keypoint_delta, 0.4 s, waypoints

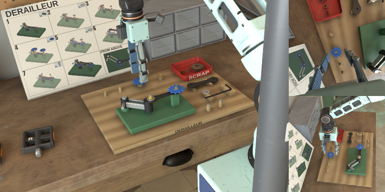R -73 609 1108, 0 100 -1, 40 -1 -92, 62. Base. Camera 1555, -5 53 84, 100 9 0

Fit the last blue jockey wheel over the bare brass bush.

R500501502499500502499502502 B500500500
